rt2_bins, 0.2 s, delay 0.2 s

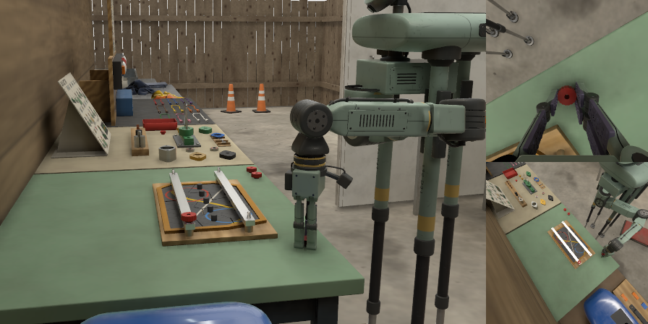R 521 399 18, 0 0 -100, 49 87 0, 29. Base. Camera 864 1446 428, -19 -96 -22, -98 19 0

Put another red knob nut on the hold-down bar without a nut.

0 129 128 151 128 128 132 211 128 128 128
